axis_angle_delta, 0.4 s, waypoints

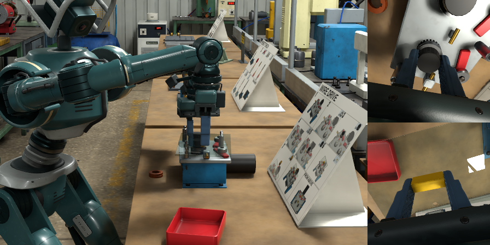R 558 -187 180, 0 0 -100, -36 93 0, 43. L 454 13 110, 0 0 -100, 81 58 0, 30. Base. Camera 1095 -1500 554, -40 89 -23, 91 41 1

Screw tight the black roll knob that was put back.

right position: 0.0 0.0 0.1; gripper: 3.3
left rotation: 0.06 -0.20 0.98 0.1; gripper: 4.5
base: 0.0 0.0 0.0
